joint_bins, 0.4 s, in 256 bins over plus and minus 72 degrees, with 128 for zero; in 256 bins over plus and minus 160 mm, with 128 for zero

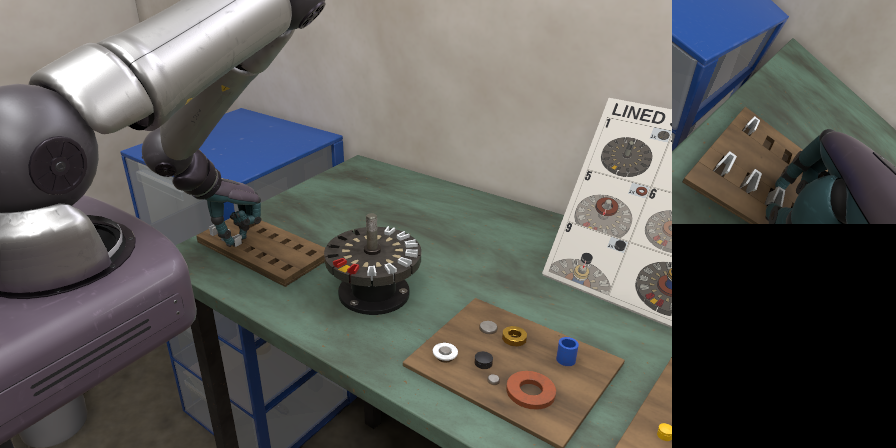R joints -2 75 47 106 53 -62 -52, 467 271 34, 0 0 -100, 100 -1 0, 6, tips 15 31 125, 15 61 126, 6 43 74, -10 40 66, -22 39 59. Torso joints 826. Base. Camera -128 -538 592, 64 60 -48, 66 -75 -6

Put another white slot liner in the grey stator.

131 120 133 132 140 126 125 0 130 139 124 130 118 124 128 128 126 128 128 126 129 128 126 128 128 128 128
